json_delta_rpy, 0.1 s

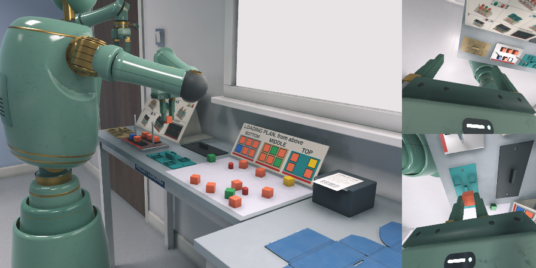R 384 -171 153, 0 -1 -100, 100 10 0, 24. L 424 324 358, 0 0 -100, 0 -100 0, 110. Base. Camera -283 -1366 441, 55 80 -25, 83 -56 0

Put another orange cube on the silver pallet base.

{"right": {"position": {"x": -5.2, "y": 24.2, "z": -0.1}, "rotation": {"roll": -0.1, "pitch": 0.1, "yaw": -0.9}, "grip": 0.15}}
